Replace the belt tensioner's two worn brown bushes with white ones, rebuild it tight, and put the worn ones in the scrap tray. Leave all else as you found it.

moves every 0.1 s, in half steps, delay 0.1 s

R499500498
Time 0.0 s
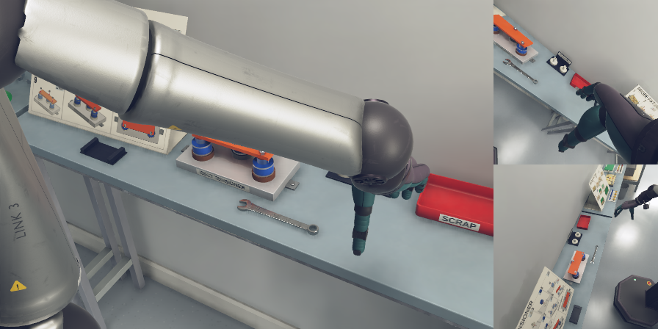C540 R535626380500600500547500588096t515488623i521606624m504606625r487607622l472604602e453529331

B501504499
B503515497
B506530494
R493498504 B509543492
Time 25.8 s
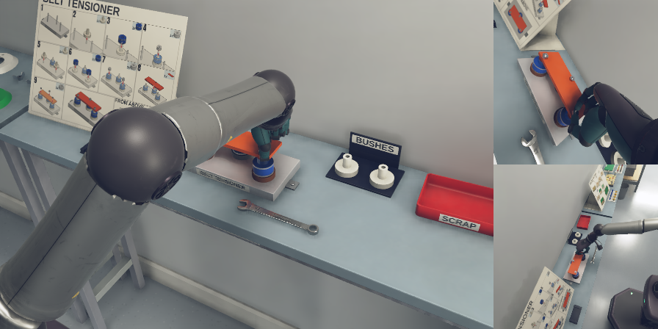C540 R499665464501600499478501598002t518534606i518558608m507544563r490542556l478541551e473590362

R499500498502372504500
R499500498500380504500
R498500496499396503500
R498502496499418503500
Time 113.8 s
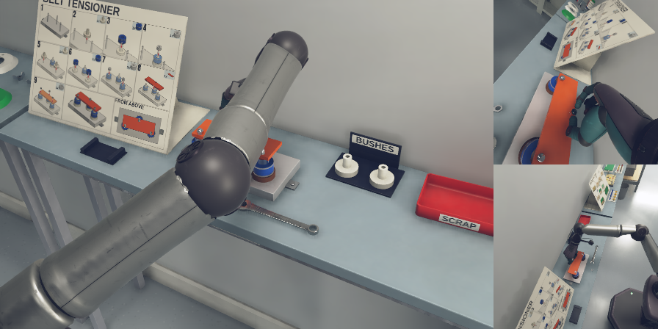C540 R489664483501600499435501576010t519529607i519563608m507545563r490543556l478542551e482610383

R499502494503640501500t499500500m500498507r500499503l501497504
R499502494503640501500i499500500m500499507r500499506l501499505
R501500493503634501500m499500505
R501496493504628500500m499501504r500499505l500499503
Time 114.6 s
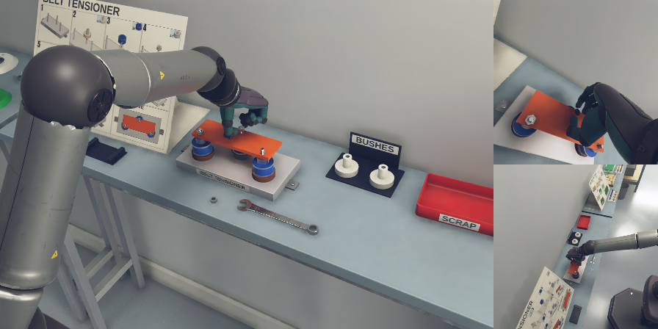C540 R488665482498600499573503569010t518530607i518564608m506544574r490541566l479539559e440575387

R504490498502636495500e421524594
R501492497500640496500
R499496498500634496500
R496500497498620496500
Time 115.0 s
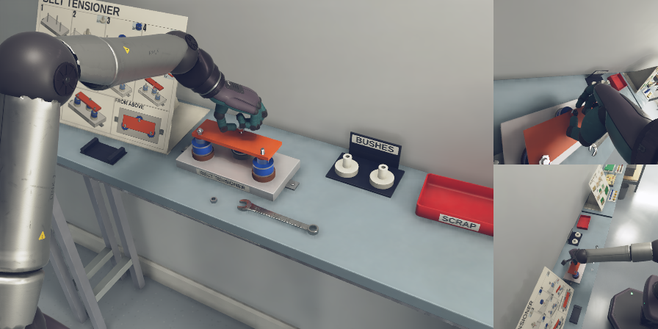C540 R488664482498600500600502502009t518530607i518564608m506543574r490541566l479539559e429579402

R496502497498592496500
R496502497498558496500
R498500496
hold
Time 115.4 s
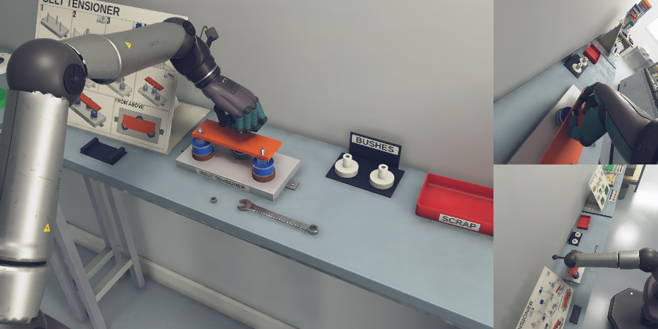C540 R488665482500600500593500463009t518530607i518564608m506543574r490541566l479539559e428586411

hold
hold
R501498497500498500500t500505500i501495500
R501498497500496500500
R501498497500492500500i501495500
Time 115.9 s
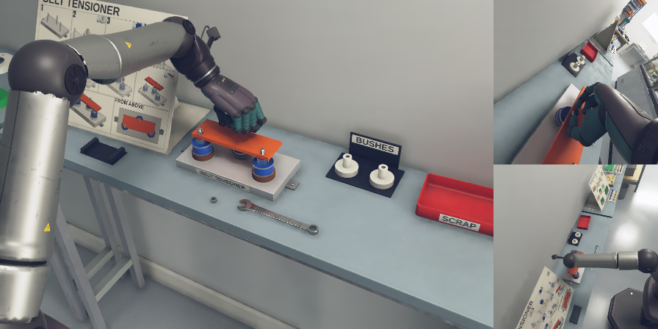C540 R488665482500600500592500462006t518532607i518562608m506543574r490541566l479539559e428586411

R501498497501486502500i500495500
R501498497501470502500i500495500
R503498496500446500500t500499499i500497498
R503500496500416500500t500504497i501494496m500500497r500500498l500500498
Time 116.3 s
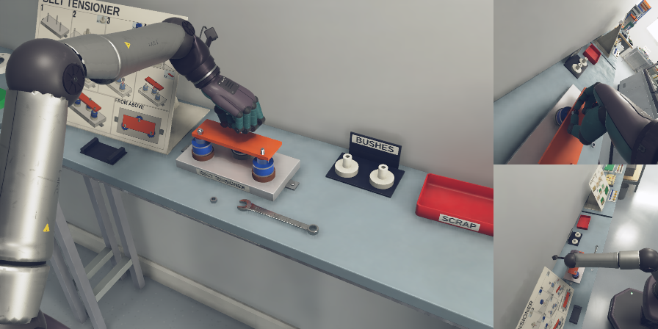C540 R488665482500600500595500468002t518534607i518558609m506543574r490541566l479539559e428585410

R501500497500388500500t501508495i502491494r500500497l501500497
R501498497500370500500t501509495m500500497e538448405
R501500497502364499500t501511495i502489495m500500497r500500497l501501497
R501500497502366499500m500500497r500500497
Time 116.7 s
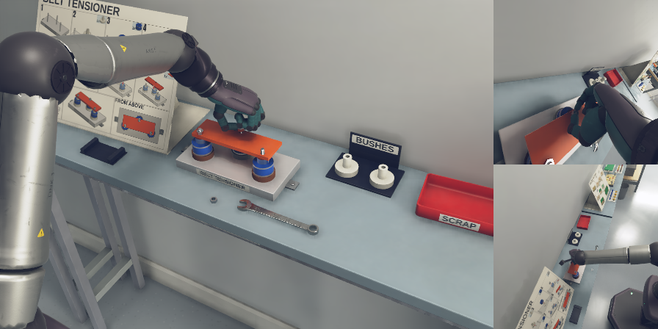C540 R488665482499600499598501521002t518534606i519558608m506544571r490540563l479539557e430577398

R501500497502374499500m500500497l500500498
R502502499502378499500i502489494m500500497r500500497l500500498
R502502499503380501500e655550413
R502502499503376501500m500500497r500501497l500501498
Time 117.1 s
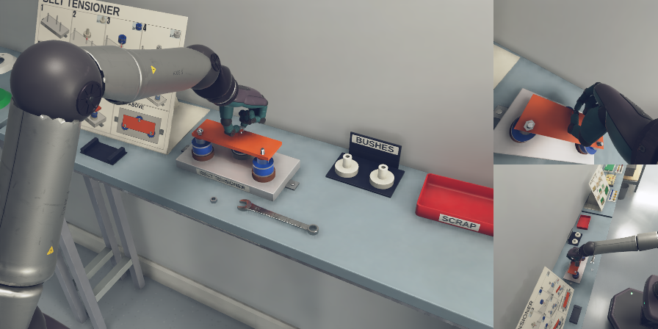C540 R488665482500600498560502580002t518534606i518558608m506544567r490540560l479540554e444575384

R502500499504370503500
R502496499504364503500m500501497l500501498
R504496498505360504500r499501498
R504496498505364504500
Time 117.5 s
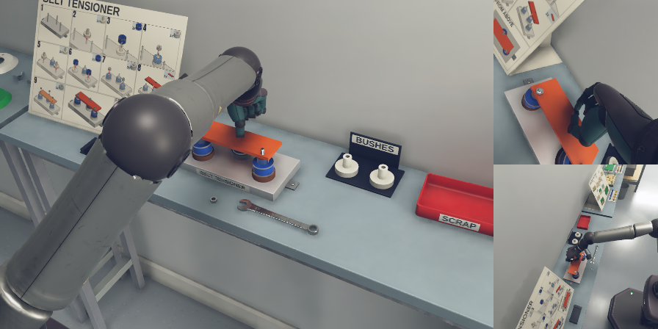C540 R488665483501600498484502599002t518534606i518558608m506544564r490541557l478541551e475595374

R504498498505374504500
R501500497502392504500
R501500497501416502500
R501500497499440503500
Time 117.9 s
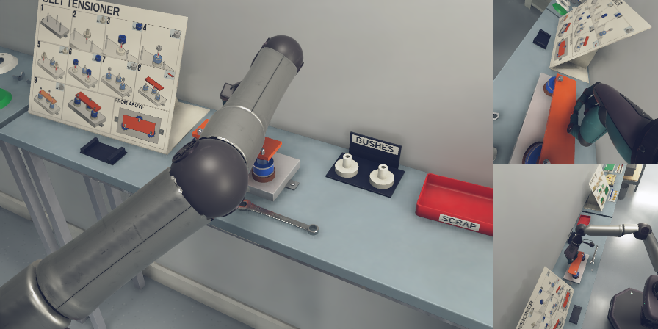C540 R488664483500600500426500568002t519534607i518557608m506545563r490542556l478541551e482612385

R503496496
R503492496498484501500
R503488496
R503484496
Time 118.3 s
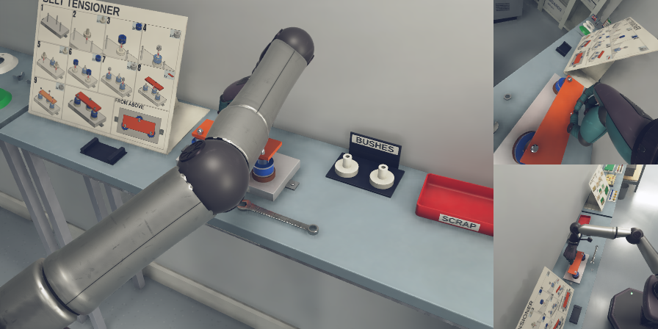C540 R488664483500600500414500552002t519534607i518557608m506545563r490542556l478541551e482615389

R503480496
R501480497
R499486498
hold
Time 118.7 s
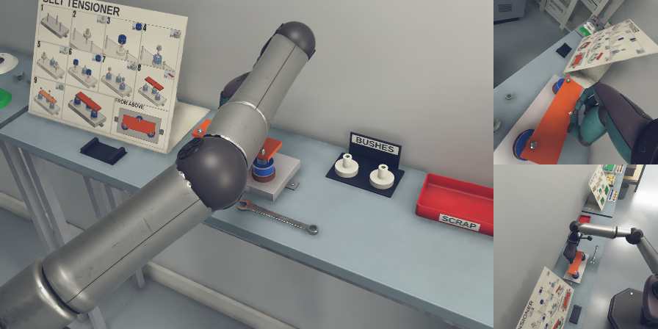C540 R488661483500600500414500551002t519534607i518557608m506545563r490542556l478541551e481614390

hold
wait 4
R496498497
hold
hold
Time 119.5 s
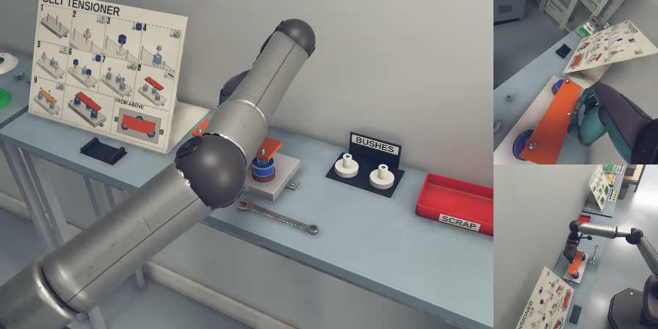C540 R488661483500600500414500551002t519534607i518557608m506545563r490542556l478541551e481614390

hold
R484492486t499511494r500501500
R468486470500498500500e508480460
R444488446500496500500
R425494427500492500500
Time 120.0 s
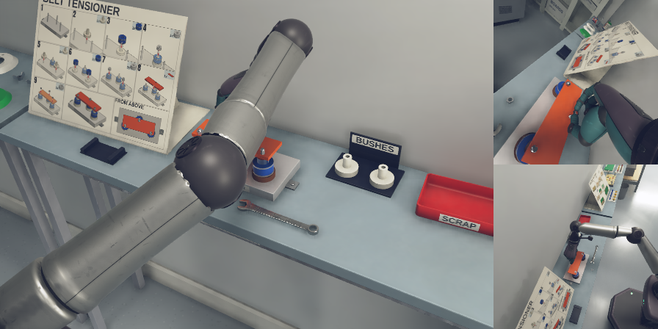C540 R486660481500600500414500551002t518534607i518557608m506545563r490542556l478541551e481612388

R411504414500490500500
R404512409500490500500
R407532411501490502500
R417556422501492502500e506486426
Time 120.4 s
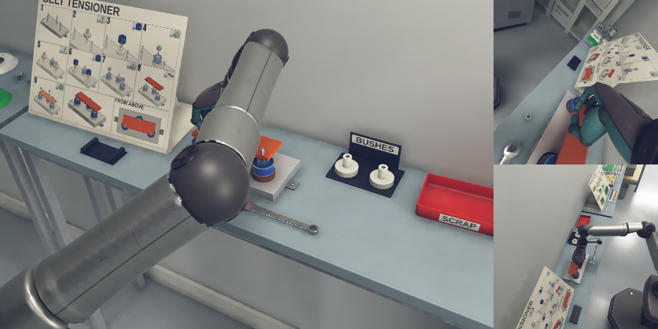C540 R472660467500600500411500546002t517534606i518558608m506545563r490543556l478541551e482602369

R443584444e516512453
R466600466e523530479
R485596485
R492578493
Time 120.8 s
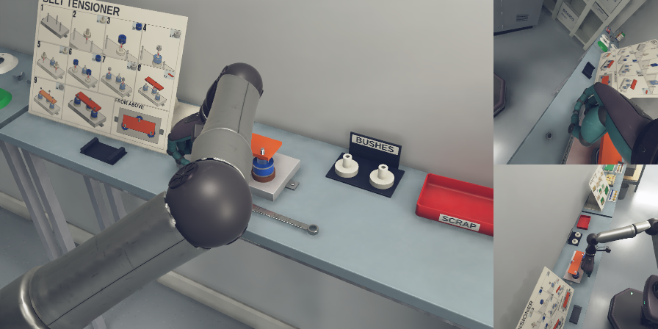C540 R463671459500600500410500544002t517534606i518558609m506545563r490543556l478541551e484604364

R496556497500498500500
R498540496
R499528498
R499522498
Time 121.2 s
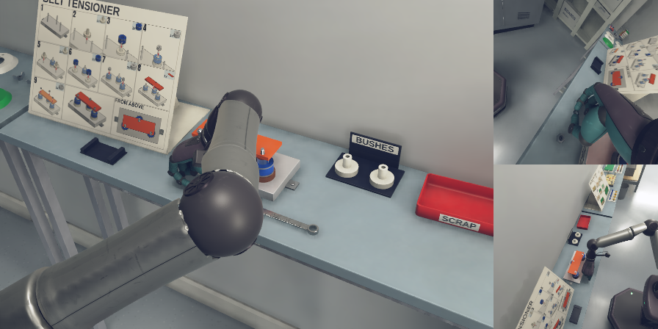C540 R462682458500600500410500543002t517534606i518558609m506545563r490543556l478541551e486608365

R499514498
hold
hold
hold
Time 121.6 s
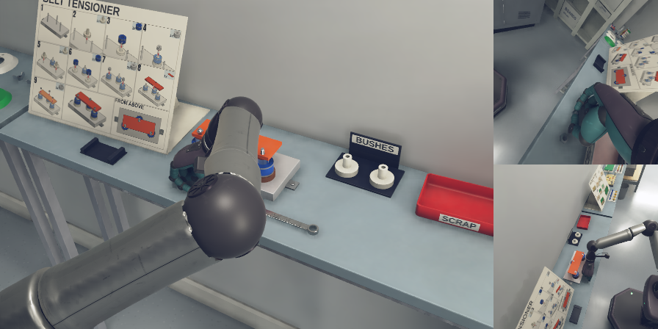C540 R462685458500600500410500543002t517534606i518558609m506545563r490543556l478541551e487609365

Rt501508496i502491495
R499496498t500503499i500497499
R499494498t500499500i500501500
R499490498t500496500i499503500
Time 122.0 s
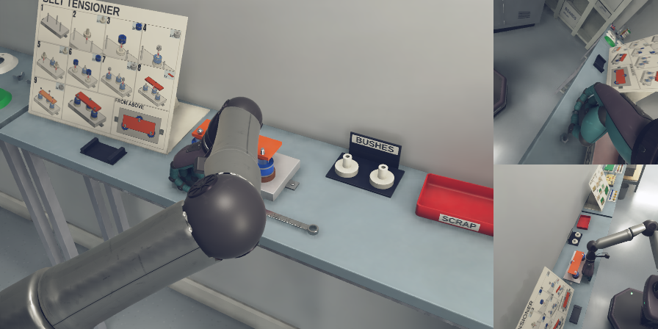C540 R462685458500600500410500543002t517534606i518558609m506545563r490543556l478541551e487609365

R500484500t500494500i499506499
R500476500t500496500i499506499m500499505r500499502l500500503
R499466498t500499500m500498507r500498506l500499503
R499454498m500499507r500498506l501498506
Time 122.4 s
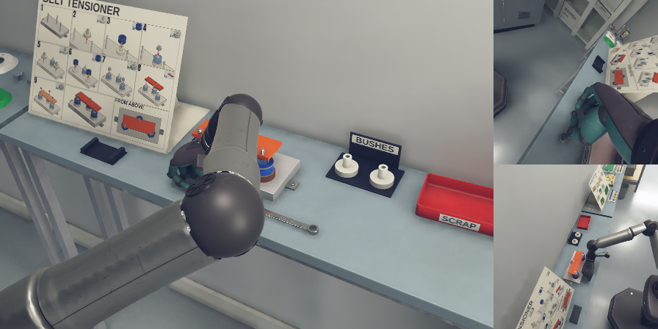C540 R462683458500600500410500543010t517529606i518564608m506544566r490542557l478541552e486608365

R499430498m500500506r500500502l500499504
R498406501500506500500m500501504r500500502l500500503
R499394507500528500500m500500502r500500502l500500502
R499396514500558500500m500500502
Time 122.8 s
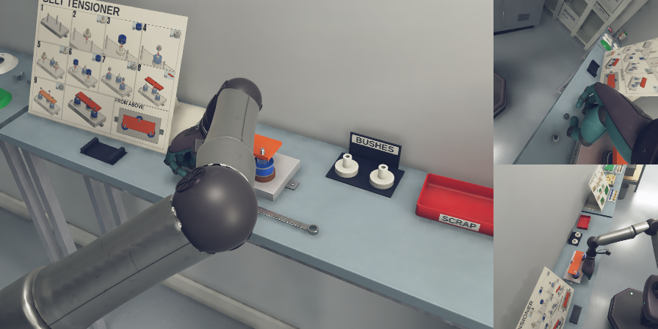C540 R463674458500600500410500544009t517530606i518565608m506543573r490541562l478540557e484604363

R502424524500592500500m500500501r500500502
R503456530500618500500r500500502l501500501
R504482534500632500500
R504494537500638500500
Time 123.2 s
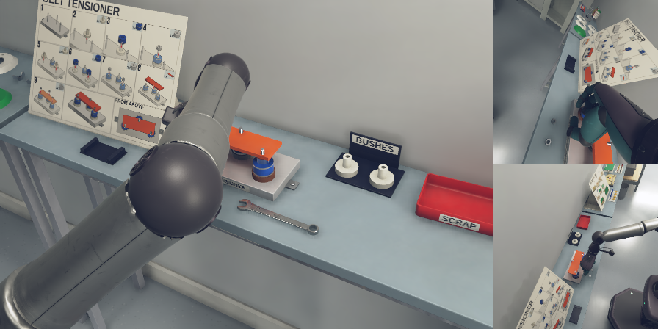C540 R463660462500600499436501577009t517530606i517565608m506543574r490541565l478539559e474590358

R506498533502628499500r500500501
R504498529504614498500
R507496526504604498500
R506494524504596498500
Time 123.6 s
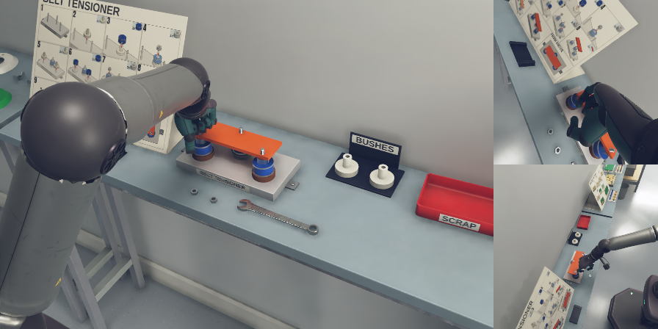C540 R463660467499600498501502600009t517530606i517565608m506543574r490541566l479540559e450572362

R505492522503592496500e391474558
R503492523503590496500e415488557
R503494523503596496500
R505494527501604497500
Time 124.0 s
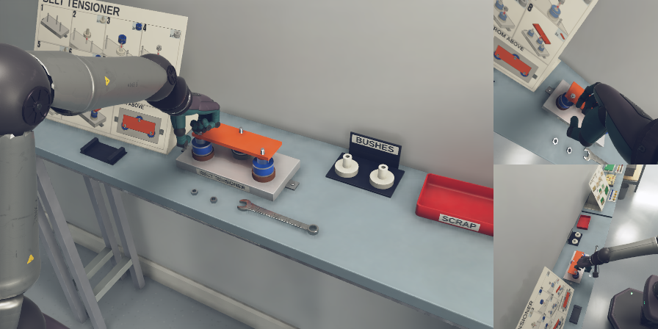C540 R464660471498600499551502586009t517530606i517565608m506543574r490540566l479540559e431566371

R507496530500614496500
R508496532500626496500
R507498535500634496500
R506498533498634496500
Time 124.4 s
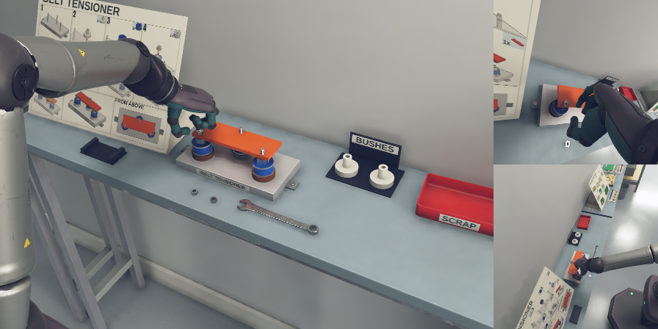C540 R465660476498600500591502542009t517530606i517565608m506543574r490540566l479540559e425569384

R504502529498620496500e498572624
R500506521496594497500e504566600
R499514512496564497500
R500522504
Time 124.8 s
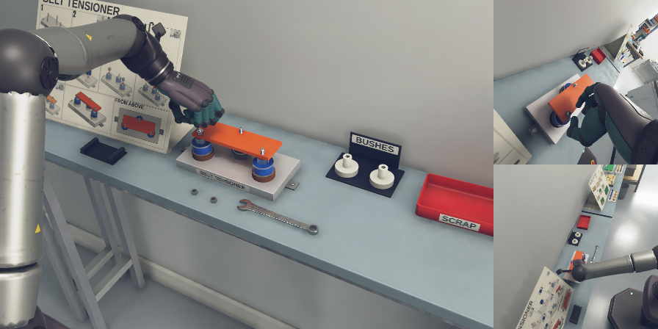C540 R466660481499600501597501476009t517530606i517565608m506543574r490540566l479540559e424578402

R500530500499516498500
R500530500
R499526498500502500500
hold
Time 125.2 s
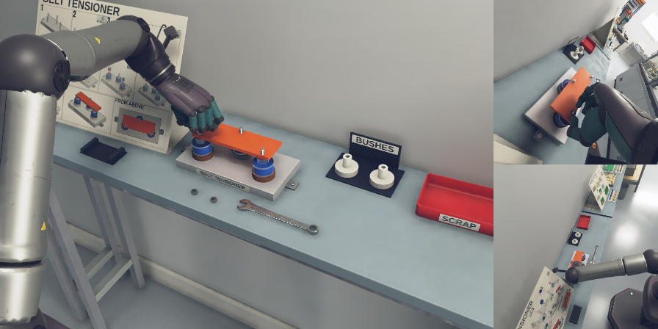C540 R466664482500600500592500461009t517530606i517565608m506543574r490540566l479540559e424583408

hold
hold
hold
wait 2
R503498496
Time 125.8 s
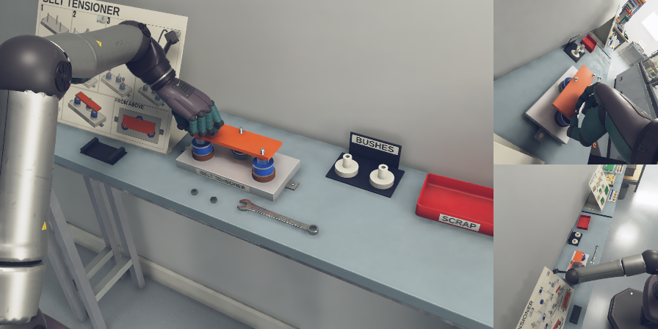C540 R466666482500600500592500461009t517530606i517565608m506543574r490540566l479540559e424583409

hold
hold
R503498496
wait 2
Rt501505500i501495500
hold
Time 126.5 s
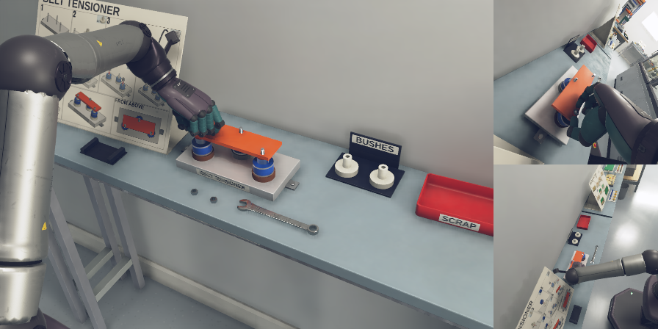C540 R466666482500600500592500461008t517531606i518564608m506543574r490540566l479540559e424583409

Rt500504500i500495500
Ri501495500
Ri501495500
Rt501501498i501496498r500500499
Rt501508495i501491494m500500497r500500497l500500498
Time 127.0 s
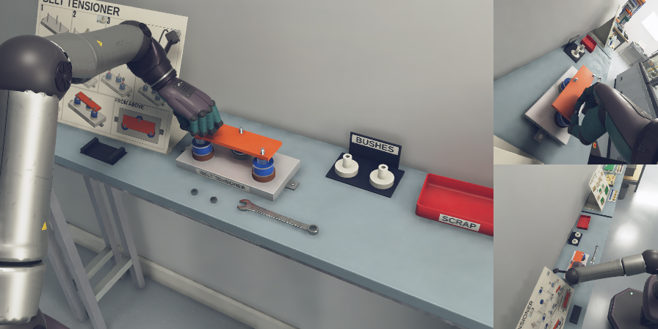C540 R466666482500600500592500461002t518534606i519558608m506543574r490540566l479540559e424583409

Rt502514491i503486490
R499498498500496500500m500500497r500500497l501500497
R499498498500490500500t502517491i504484490m500500497r500500497
R499498498500480500500m500500497l501501498
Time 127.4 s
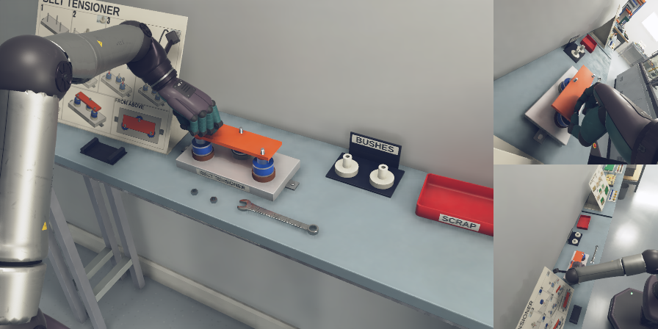C540 R466666482500600500593500463002t518534606i518558608m506543570r490540562l479540556e424583408

R501498497500468500500m500500497r500500497l500500498
R501498497500456500500m500500497l500500498
R501498497500442500500
R501500497500428500500m500500497r500501497l500501498
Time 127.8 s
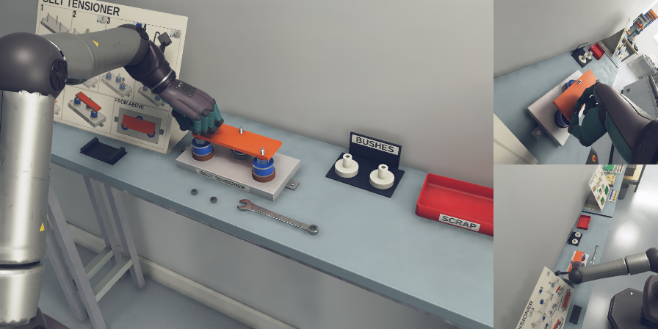C540 R466666482500600500598500479001t518534606i518558608m506543567r490540560l479540554e424581405

R502500499500412500500
R502500499500398500500
R502500499501388502500m500501498r500501499l500501498
R502500499503382501500e544472422
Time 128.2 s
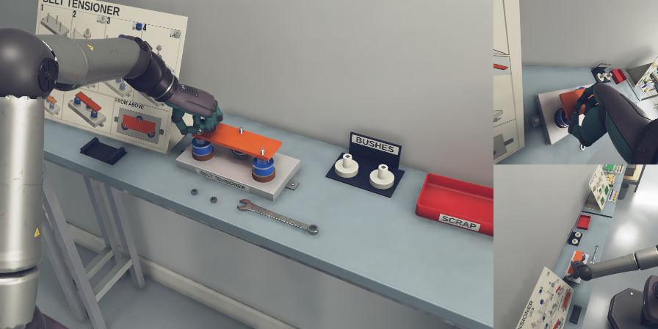C540 R466666482500600499596501527001t517534606i518558608m506543564r490541557l479541552e425575396

R502500499503380501500
R502502499502382499500m500501500r499501499
R502502499502384499500
R502502499502386499500e647540435
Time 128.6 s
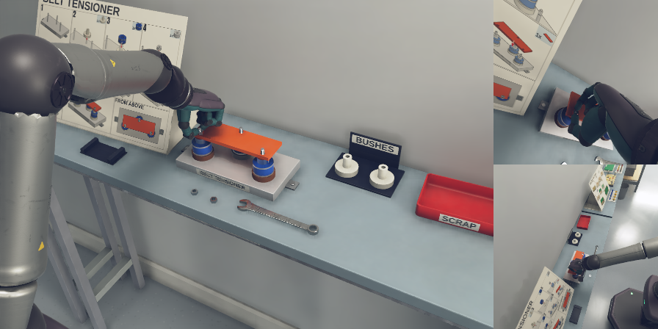C540 R467666483499600499559502581002t517534606i518558608m506545563r490542556l478542551e434571384

R502502499503390501500
R502502499503398501500
R502500499503414501500
R504500498503436501500
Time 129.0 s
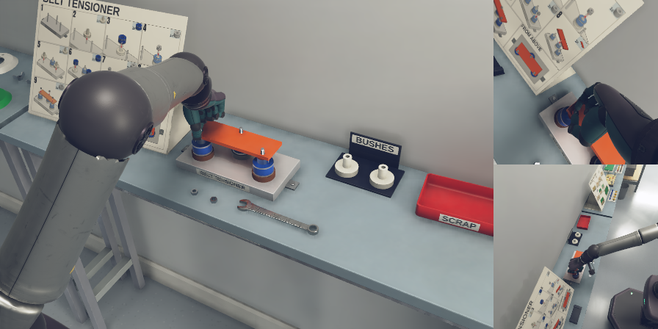C540 R466666483501600499504501600002t518534606i518558608m506545563r490542556l478542551e457579375

R504500498504460503500
hold
R504500498501492502500
hold
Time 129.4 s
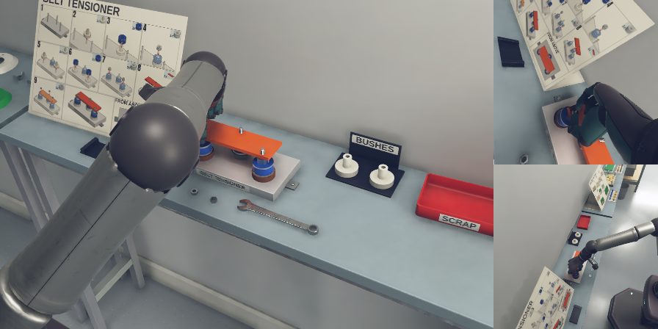C540 R467666483500600501480499598002t518534606i518558608m506545563r490542556l478542551e470588372

hold
hold
R504498498498508501500t501509496i502491496
R504496498498516501500t499500500i500499500
R501496497498538501500t500498500i500502500
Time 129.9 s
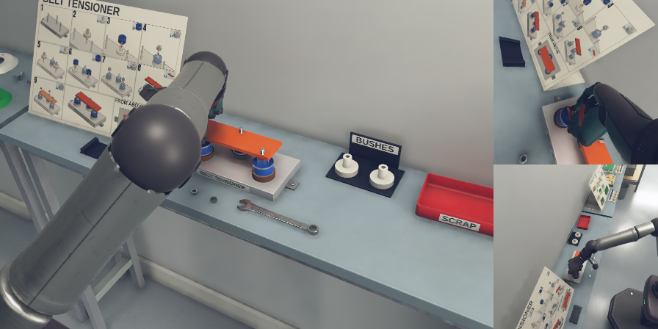C540 R467665483500600501481499598002t519534607i519557608m506545563r490542556l478542551e469587372

R501496497498562501500t500496500i499505500
R497498495498586501500t500495501i499505500
R498496496500600500500t500498500i499505500m500499502r500499501l500499501e345422549
R500494496502608499500m500499505r501497503
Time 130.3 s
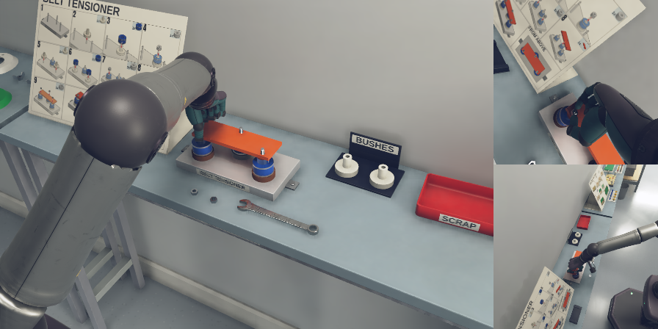C540 R467666483499600498515502599009t518530607i518562608m506545563r490542556l478542551e451576377

R500492496502614499500m500498507r500498506l501498505
R501490497504618498500t499500500m500500506
R501490497503626496500m500500503e406500571
R501490497502636495500m500500502r500500502l500500503e434520581
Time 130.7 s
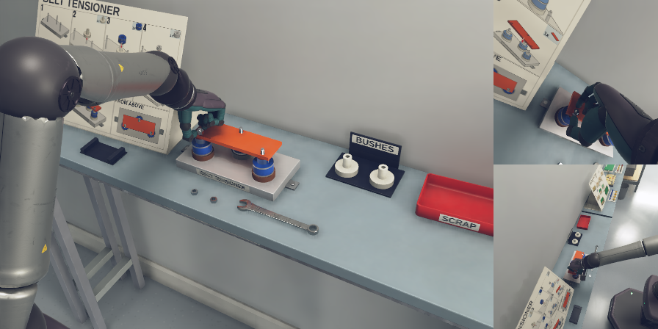C540 R466666482498600499570502571009t518530606i517564608m506544570r490540562l479539555e430571386

R501494497500644496500m500500502r500500502l500500502
R499496498498646496500m500500503r500500502
R496500497498632496500r500500502l500500502
R495504496498612496500r500500502
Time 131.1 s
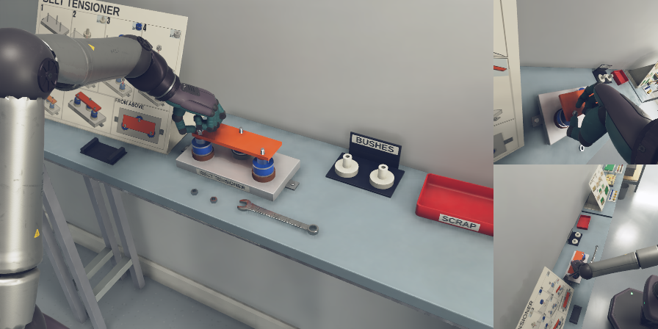C540 R467665483499600501600501502009t517530607i517565608m506543573r490540564l478539557e424577401

R495506496496576497500
R497504495497542499500l501500501
hold
hold
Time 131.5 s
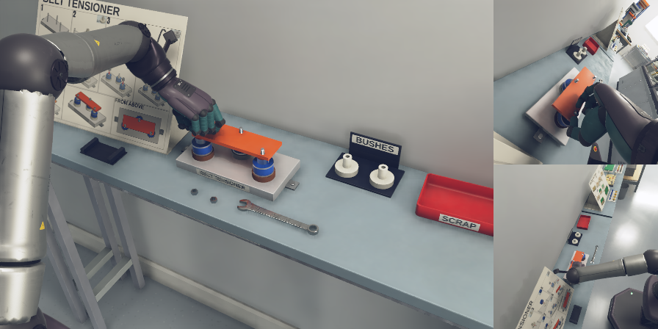C540 R466666482500600500593500462009t517530607i517565608m506543574r490540566l479539559e423583408

hold
hold
R500500500500498500500t500505500i501495500
R501498497500496500500
R501498497500492500500i501495500
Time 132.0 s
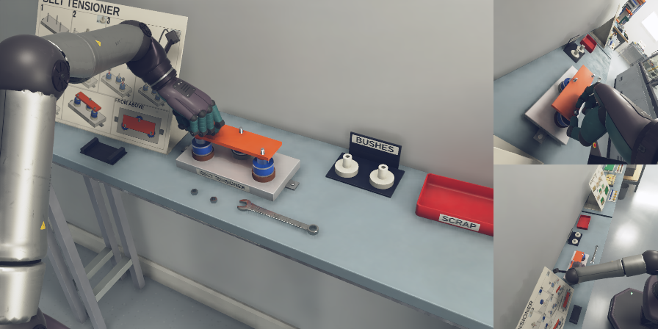C540 R466666482500600500592500461006t517532607i518562608m506543574r490540566l479539560e423583409

R501498497500486500500i500495500
R501498497500468500500i500495500
R501500497500446500500t500499498i500498498
R501498497501418502500t501503497i501495496m500500498r500500498l500500498
